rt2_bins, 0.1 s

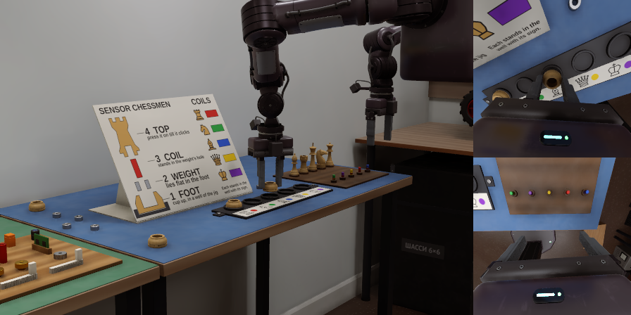R 323 -243 126, 0 0 -100, 0 -100 0, 110. L 466 124 41, 0 0 -100, -56 -83 0, 38. Base. Camera -488 1615 429, 57 -80 -18, -81 -58 0

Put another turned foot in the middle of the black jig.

0 128 128 128 128 128 128 0 128 128 126 128 128 128 191 128 128 128
